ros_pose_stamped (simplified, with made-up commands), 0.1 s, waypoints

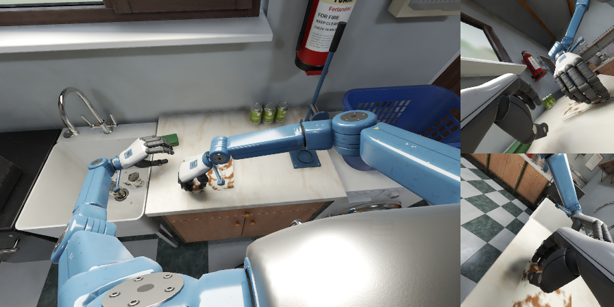R 544 305 926, 0 0 -100, 0 100 0, 25, tips 22 43 177, 30 90 178, 6 89 178, -18 86 172, -39 89 155. L 688 434 978, 28 -77 -58, -20 54 -82, 49, tips 21 -31 177, 30 -102 178, 6 -102 178, -18 -103 173, -39 -106 155. Camera 122 185 1791, 56 -5 -82, -9 -100 0
right_pose: {position: {x: 0.5437, y: 0.3048, z: 0.9264}, orientation: {x: 0.001, y: 1.000, z: 0.000, w: 0.001}}
right_gripper: {position: 0.0247}
right_thumb: {thumb_x: 0.0217, thumb_y: 0.0435, thumb_z: 0.1766}
right_index: {index_x: 0.0297, index_y: 0.0900, index_z: 0.1782}
right_middle: {middle_x: 0.0056, middle_y: 0.0890, middle_z: 0.1776}
right_ring: {ring_x: -0.0178, ring_y: 0.0863, ring_z: 0.1725}
right_little: {little_x: -0.0392, little_y: 0.0891, little_z: 0.1553}
left_pose: {position: {x: 0.6882, y: 0.4341, z: 0.9785}, orientation: {x: -0.153, y: 0.875, z: -0.453, w: 0.078}}
left_gripper: {position: 0.0493}
left_thumb: {thumb_x: 0.0211, thumb_y: -0.0313, thumb_z: 0.1766}
left_index: {index_x: 0.0299, index_y: -0.1018, index_z: 0.1779}
left_middle: {middle_x: 0.0056, middle_y: -0.1020, middle_z: 0.1780}
left_ring: {ring_x: -0.0178, ring_y: -0.1027, ring_z: 0.1729}
left_little: {little_x: -0.0393, little_y: -0.1056, little_z: 0.1551}

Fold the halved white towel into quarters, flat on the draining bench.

right_pose: {position: {x: 0.5441, y: 0.2974, z: 0.9558}, orientation: {x: 0.000, y: 1.000, z: -0.001, w: 0.000}}
right_gripper: {position: 0.0371}
right_thumb: {thumb_x: 0.0217, thumb_y: 0.0360, thumb_z: 0.1766}
right_index: {index_x: 0.0297, index_y: 0.0969, index_z: 0.1781}
right_middle: {middle_x: 0.0056, middle_y: 0.0966, middle_z: 0.1775}
right_ring: {ring_x: -0.0178, ring_y: 0.0974, ring_z: 0.1725}
right_little: {little_x: -0.0392, little_y: 0.1003, little_z: 0.1553}
left_pose: {position: {x: 0.6862, y: 0.4349, z: 0.9845}, orientation: {x: -0.154, y: 0.875, z: -0.452, w: 0.079}}
left_gripper: {position: 0.0680}
left_thumb: {thumb_x: 0.0211, thumb_y: -0.0206, thumb_z: 0.1766}
left_index: {index_x: 0.0299, index_y: -0.1119, index_z: 0.1779}
left_middle: {middle_x: 0.0056, middle_y: -0.1122, middle_z: 0.1780}
left_ring: {ring_x: -0.0178, ring_y: -0.1129, ring_z: 0.1729}
left_little: {little_x: -0.0393, little_y: -0.1158, little_z: 0.1551}
